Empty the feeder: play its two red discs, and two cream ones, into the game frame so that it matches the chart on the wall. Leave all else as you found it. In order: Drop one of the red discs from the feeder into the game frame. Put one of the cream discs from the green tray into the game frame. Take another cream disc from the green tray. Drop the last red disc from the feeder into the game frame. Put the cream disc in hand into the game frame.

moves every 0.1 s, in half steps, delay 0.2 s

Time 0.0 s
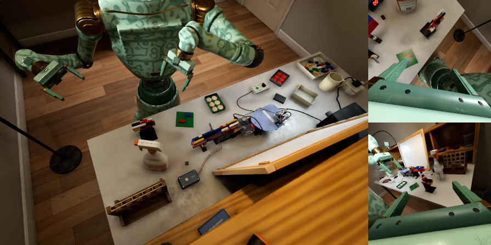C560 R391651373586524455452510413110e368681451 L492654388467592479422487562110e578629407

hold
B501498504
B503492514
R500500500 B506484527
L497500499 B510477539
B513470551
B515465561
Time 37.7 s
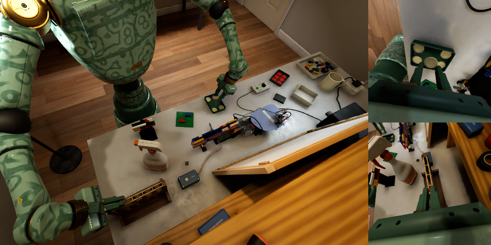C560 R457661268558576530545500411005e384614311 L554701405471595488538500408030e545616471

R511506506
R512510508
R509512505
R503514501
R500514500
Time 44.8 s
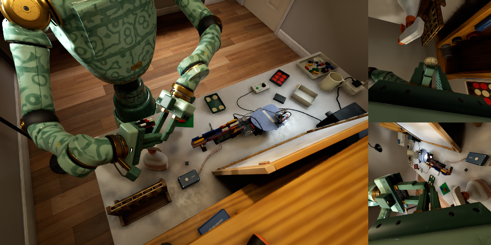C560 R487627308570555546477577441005e394626319 L486626308457556430568469433030e529606416

L501500502500500500514
hold
hold
hold
R497496499 L500498504
R494494496 L505496511
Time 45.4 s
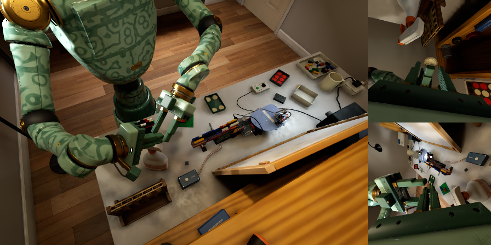C560 R487627308570555546477577441005e394627319 L486626308457556430568469433044e529606416

R485492489497498499500 L515492520499500498500
R476494479492494497500 L526490531498500494500
R472504468484490493500 L536490539498500486506e536484535
R470520458473484492500 L545494546500500474500
R469536450463476489500 L553496550500502463512
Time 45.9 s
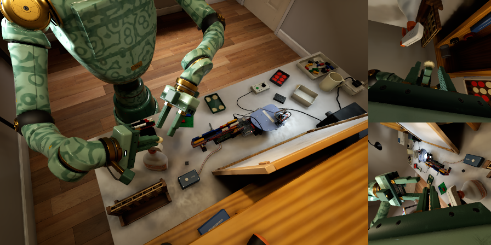C560 R484626305569556545481575437005e392625318 L491624313459557429567466434046e533606420

R467550442456470488500 L557500550501504454500
R468556439451468486500 L561502548503504449505
R470558439449466486500e490486491 L562504550505504448500
R470558439450464488500e499488492 L562502550506506448506
R470560439452464489500 L562500550508506447500
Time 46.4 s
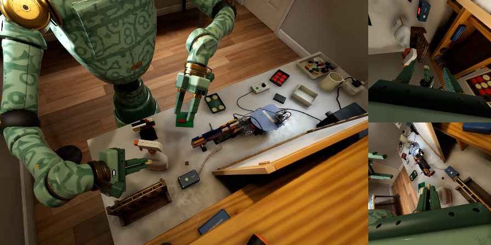C560 R475638290565565540507546412005e386619314 L506624326482569430548444433067e543599430

R473558444455464490500 L558502547512506450506
R478554453460468493500 L552502543512506456500
R488548466467474494500 L542500534510504466509
R501542482479484496500 L529498523507502475500
R510534494488492498500 L516500513505502485500
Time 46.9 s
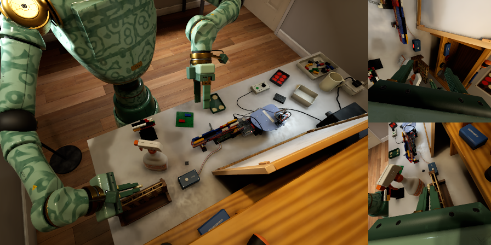C560 R468654276559574532540508409005e387616312 L521624338510576436517435426088e548590438

R514528503
R514520507
R511512506
R506506504
hold
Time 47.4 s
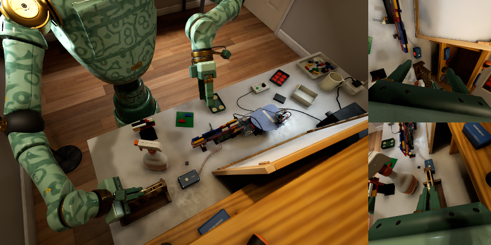C560 R471662275558576530545501411005e391617312 L524624340516576437510436424088e549588439

hold
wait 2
R503500503
R509502505497500499500
R511506506
R511510506
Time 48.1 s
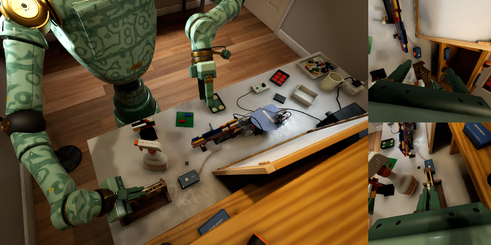C560 R472663275558576530545500411005e391618313 L524624340516576437510436424088e549588439

R506512504
R503514501
R500514500
R500510500
hold
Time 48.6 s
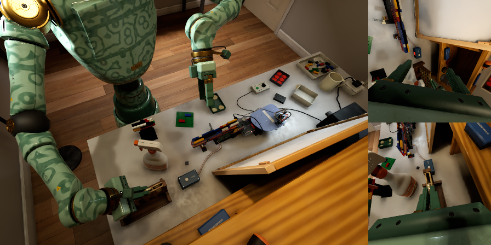C560 R474666276559576529545499411005e393619314 L524624340516576437510436424088e549588439

hold
hold
R498500501500500500512
hold
hold
hold
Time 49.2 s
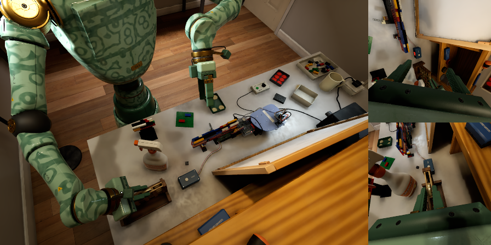C560 R474667276558576529545499411017e393619314 L524624340516576437510436424088e549588439

R498494501
R498486501
R493478503
R483472507500504500500
R469474513500514500504
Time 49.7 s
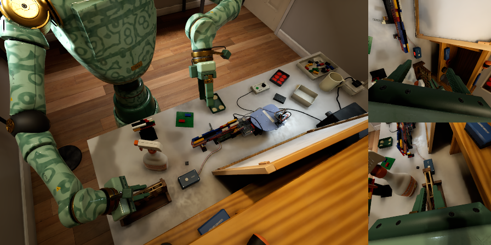C560 R474665276558576529545499411017e393619314 L524624340516576437510436424088e549588439

R454484525501522502500e423522523
R441498540501528502517e406530539
R432512550500536500500 L499498503
R428518556502540499522
R426520557501540497500e397520575
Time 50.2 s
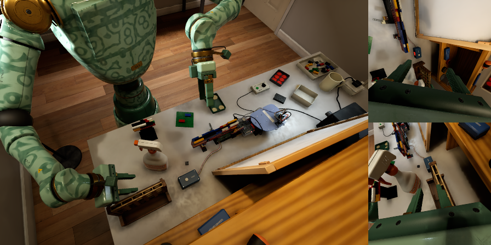C560 R462662283562576517528499404034e376623318 L524624340516576437510436424088e549588439

R431520552503538497521e410520581
R438520545503534497500
R452516535501528497533
R467510525501518497500
R482506514501510497500
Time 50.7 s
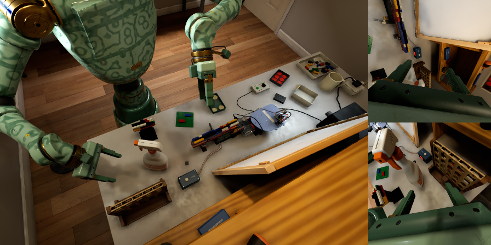C560 R444667296566575495493500400092e350628338 L524624340516576437510436424088e549588439

R492504506500504500500
hold
R500500500
hold
hold
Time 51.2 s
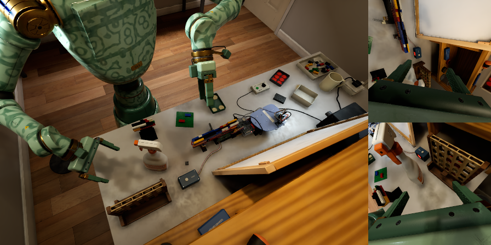C560 R441668299566574490486500401110e345629345 L524624340516576437510436424088e549588439

hold
hold
hold
hold
hold
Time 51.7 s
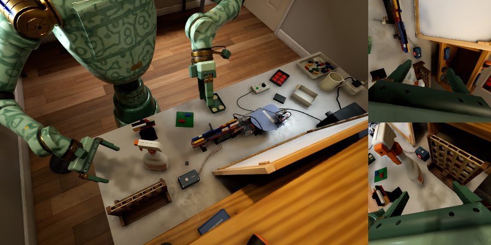C560 R441668299566574491486500401110e345629345 L524624340516576437510436424088e549588439

done
